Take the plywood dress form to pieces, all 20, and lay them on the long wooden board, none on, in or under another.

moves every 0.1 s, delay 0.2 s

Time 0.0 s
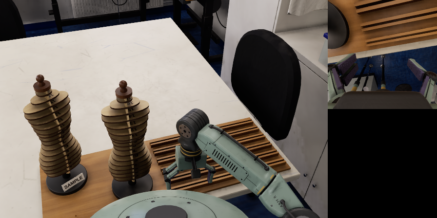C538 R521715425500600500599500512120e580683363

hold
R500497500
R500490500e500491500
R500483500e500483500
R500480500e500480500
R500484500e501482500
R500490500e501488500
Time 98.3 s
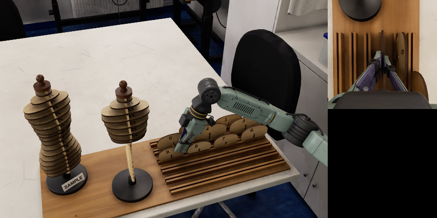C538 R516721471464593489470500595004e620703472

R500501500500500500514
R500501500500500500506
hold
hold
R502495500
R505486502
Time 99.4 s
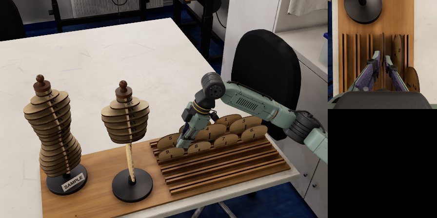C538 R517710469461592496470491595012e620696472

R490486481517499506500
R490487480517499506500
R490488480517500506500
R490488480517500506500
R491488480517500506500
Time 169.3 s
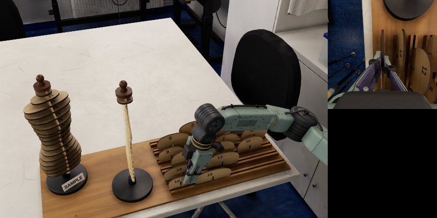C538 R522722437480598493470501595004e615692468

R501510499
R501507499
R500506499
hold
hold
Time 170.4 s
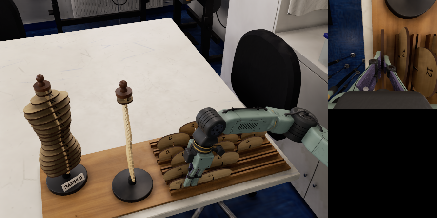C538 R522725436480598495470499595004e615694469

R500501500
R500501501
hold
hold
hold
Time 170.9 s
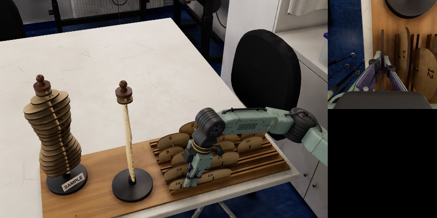C538 R522725436480598494470500595004e615694469

R499500500502500495500
R498501500503500491500
R498502499504500489500
R498503499504500490500
R499501499502500494500
R500500500
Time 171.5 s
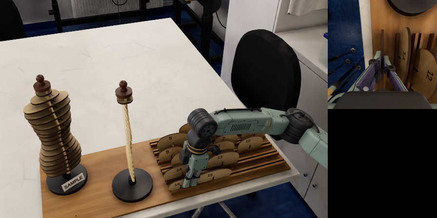C538 R522726436495600498470500595004e608691463

hold
hold
hold
R500500500500500500526
hold
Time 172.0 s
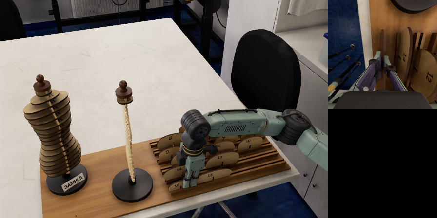C538 R522726436496600499470500595004e607690462

hold
hold
hold
hold
R500499500e501495500
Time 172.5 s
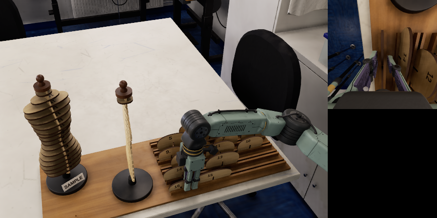C538 R522726436496600499470500595032e607690462

R500491500e501485498
R501480501501500500500e502477496
R503473502503496500500e502476495
R504471503506492500500e502478494
R504474505509488500500
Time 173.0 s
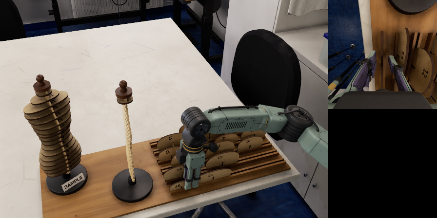C538 R522720436496600500469499595032e608682461

R505480505511486500500
R505483505512486500500
R505483505512486500500
R505483505511485500500
R505484505511485500500
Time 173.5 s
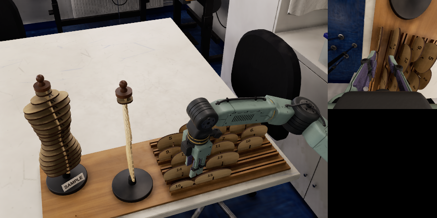C538 R525708439494598518447482583032e609673458

R505484505512485500500
R505483505512486500500e510484499
R506482505511486500500e512484500
R506482506511485500500e511491503
R506483505511485500500e510495504
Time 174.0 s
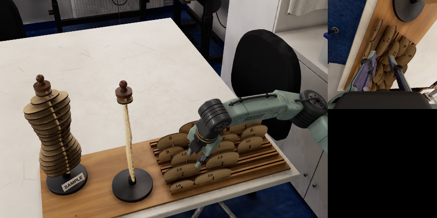C538 R527699442487592536427466559032e614665458

R506482505512485500500e513491504
R506481505512485501500
R506481505511486501500
R507481506511486500500
R507481506511486500500
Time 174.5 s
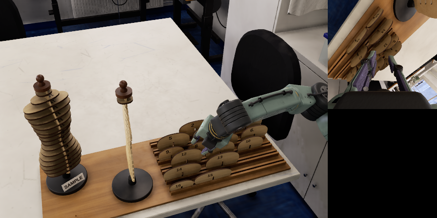C538 R531688444473583550414456527032e622661461

R507481505512485500500
R508481505511486500500e517498507
R508480506511486500500e518500508
R508480506511485500500e516505510
R508479505511486500500e513510512
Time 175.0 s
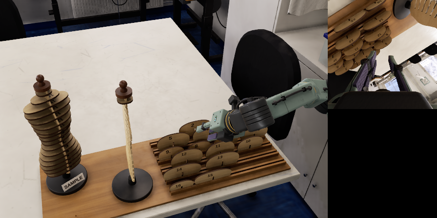C538 R535678447458571557412454493032e632658464

R508479505511486500500e516507510
R509480506512486500500
R510478506512485500500
R511477505511485500500
R511477505511486501500
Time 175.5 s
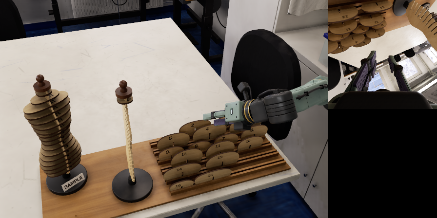C538 R541665450441557557420460456032e643661469

R511477505511486501500e515516511
R512476505512485500500e511521512
R512476506512485500500
R513475506511486500500
R514474505511486500500
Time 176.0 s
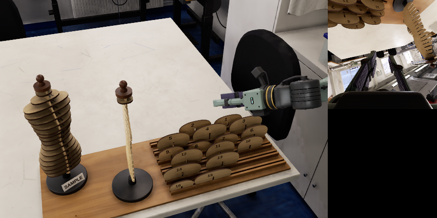C538 R546653453427546550435472430032e653668475

R515474504511485500500
R516473504511485501500
R519470505511485501500
R524465505511487500500
R527462504509489500500
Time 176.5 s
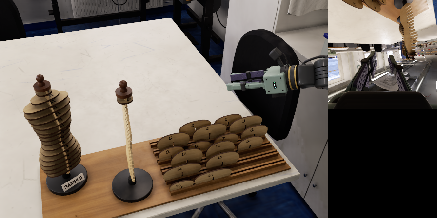C538 R555638455414536536457489410032e663673477

R523467502506492500500
R516476502503496500500
R506488502
hold
R498501501
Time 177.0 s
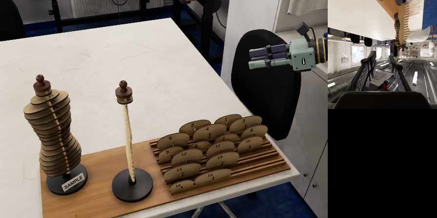C538 R566621457409533527472500404032e667671476

hold
hold
hold
B499501500
B497505500
B493511500
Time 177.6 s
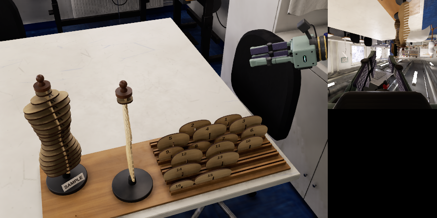C538 R566621457409533527471500404032e666671476

B489518500
B485523500
B483527500
B480531500
B478535500
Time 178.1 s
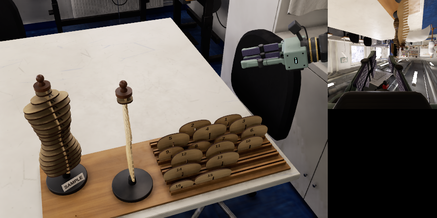C538 R556621454409533527471500404032e655671473

B476537500
B475539500
B474541499
B474541499
B475540500
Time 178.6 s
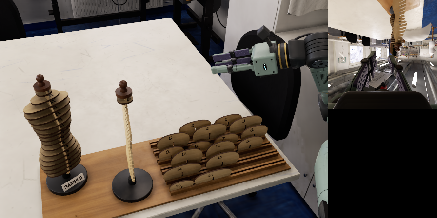C538 R534621446409533527471500404032e631671465

B475539500
B477537500
B478535500
B480531500
B483526500
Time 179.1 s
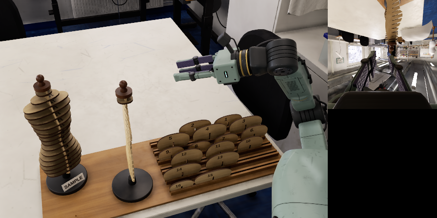C538 R509621438410533527471500404032e608671457

B486521500
B490516500
B493511500
hold
hold
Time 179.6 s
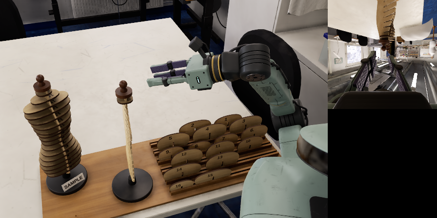C538 R495621434410533527471500404032e595671453

hold
hold
hold
hold
hold
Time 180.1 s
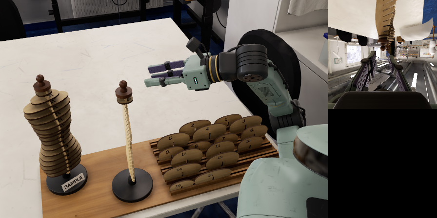C538 R495621433410533527471500404032e595671453

R491503502500500500508
R482506504
R477508505
R477508505500499500500
R478508504
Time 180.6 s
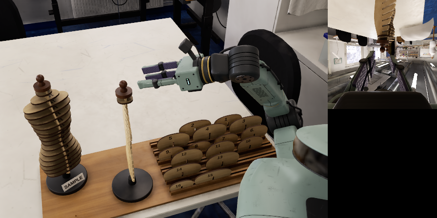C538 R488624435410533527471500404040e592672453

R479507505
R480507506
R482507505
R488505503
R494502502
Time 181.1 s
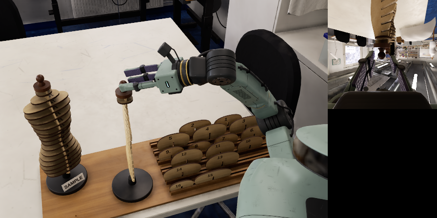C538 R477628438409533526472500404040e586673453

R498500501
hold
hold
R500500500500500500472
hold
hold
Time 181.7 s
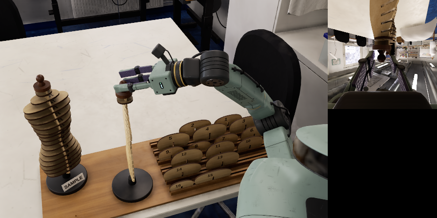C538 R475628438409533526472500404040e585674453

hold
hold
hold
hold
hold
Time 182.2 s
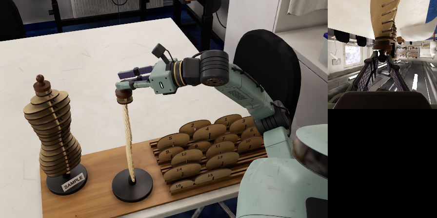C538 R475628439409533527472500404020e585674453

R500496498
R500489498
R500483491
R499488480
R498494470
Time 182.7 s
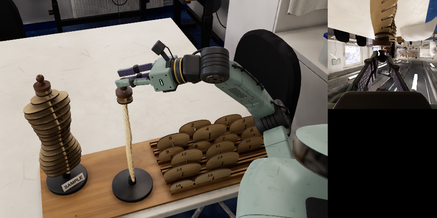C538 R475624437409533526472500404020e583671452

R498498464
R498500463
R497500465
R498500475500500500500e488494495
R499500489
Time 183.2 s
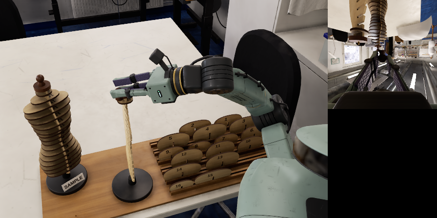C538 R474623419409533527472500404020e579663448

hold
hold
hold
R500501500
R496505501500501500500
R489512504500503500500
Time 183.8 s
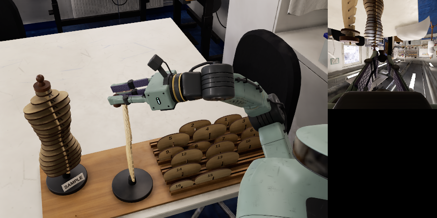C538 R474623416409533527472500404020e577663448

R481520506500505500500
R474529507500506500500e495502500
R469538507500507500500e495501499
R466548507500507500500e493503500
R465557506500506500500e491506501
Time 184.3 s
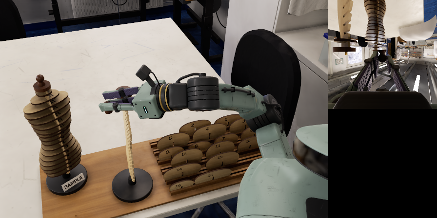C538 R464634419412533534464500407020e574664447

R467565504500504501500e492508502
R471572500e493510503
R475578496500499500500e494510503
R482579493500496499500e496509503
R490577490500494500500e498508503
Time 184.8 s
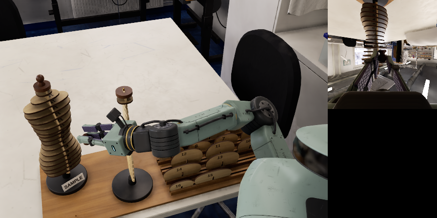C538 R446668421415532541457500410020e569668448

R496574488500494500500e498507503
R501567488499494499500e497508502
R504558488499494499500e498508503
R506547489500494499500e498506502
R507536491500495499500e498505501
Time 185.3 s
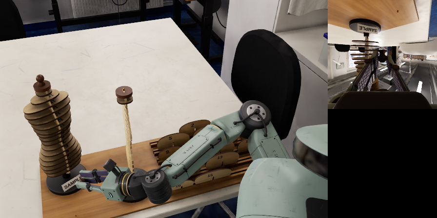C538 R443711415411532531467500406020e567673450

R505525493e498505502
R503513496500499500500e498504501
hold
hold
hold
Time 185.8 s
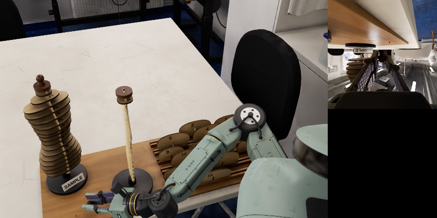C538 R445722411409532527472500404020e566675450

hold
R500505500
R500510500
R500513500
R500512500
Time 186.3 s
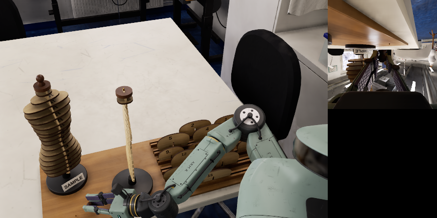C538 R445724411409532527471500404020e566677451

R500509500
R500506500
hold
hold
R500501500499500500522
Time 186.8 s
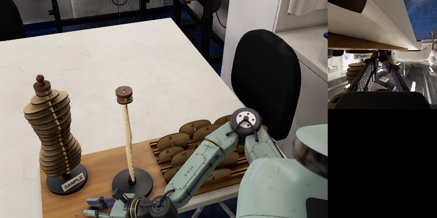C538 R445728411409532527471500404020e565680451

hold
hold
hold
hold
hold
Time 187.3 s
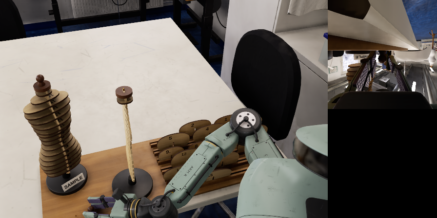C538 R445729411409532527471500404041e565680452

R501499500
R508495498
R516490495
R520482493e515496503
R517474490e515495503
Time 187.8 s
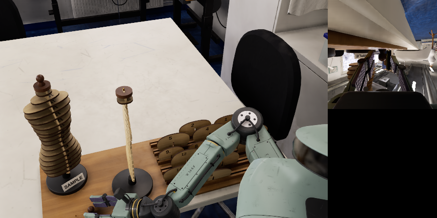C538 R448727410409532527471500404042e568678452

R509464488e508493500
R501454487e501493498
R497451488e497498499
R496450490e496495497
R497449492e495497498
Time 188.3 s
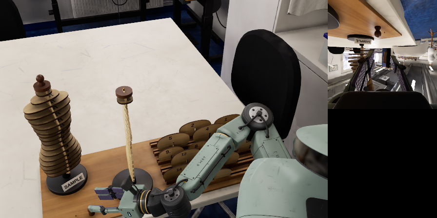C538 R453705404409533527472500404042e571676452

R499449494e497493497
R501448496e497493497
R504449499e497496498
R507449502e500494498
R510450504e499498499
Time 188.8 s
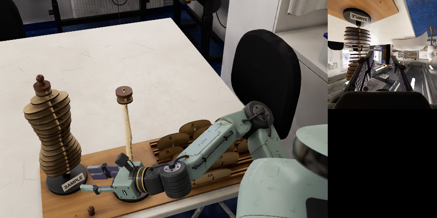C538 R453677401409533527472500404042e569672450

R513452508501500500500e502497499
R516453511e510491499
R521456514
R525458517
R528462521
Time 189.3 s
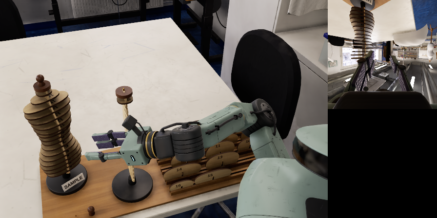C538 R461650406409533527472500404042e573668449

R531466524
R533471526
R534475527
R536480531
R535485532
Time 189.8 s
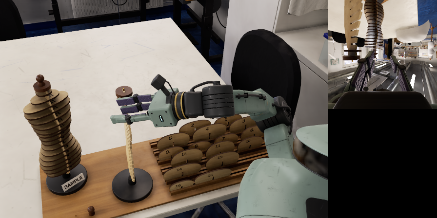C538 R479632419409533527472500404042e586668451

R529491530
R519496526
R508500516
R500501506
R498501501
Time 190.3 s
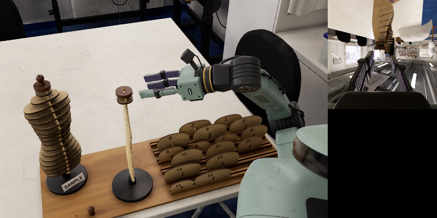C538 R492628433409533527472500404042e596675454

hold
hold
hold
R493503502500500500522
R486505504
R482507506
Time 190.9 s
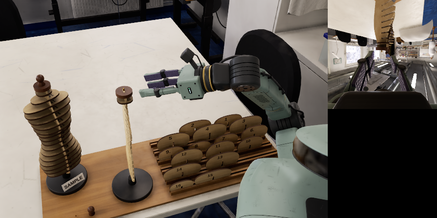C538 R492628433409532527472500404042e596675454

R482506505
R483506505
R483506504
R484506504
R484506504
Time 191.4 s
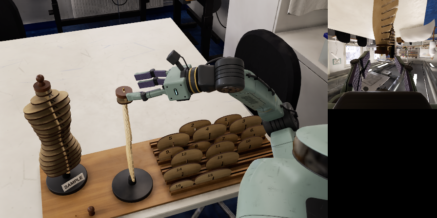C538 R482632436409533527472500404064e590676455

R489504503
R494502502
hold
hold
hold
